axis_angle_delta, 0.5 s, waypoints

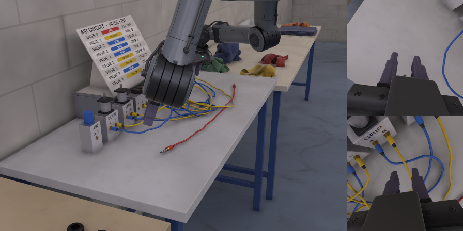R 408 -526 114, 31 -13 -94, -39 -92 0, 27. L 294 142 159, 30 17 -94, 49 -87 0, 30. Base. Camera -253 1106 625, 40 -83 -38, -91 -42 -3

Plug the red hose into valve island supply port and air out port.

right position: -10.0 -12.8 -1.8; rotation: -0.01 0.00 -1.00 33.3; gripper: 3.0
left position: -1.5 -10.3 -6.3; rotation: 0.01 0.00 1.00 32.0
base: 0.0 0.0 0.0
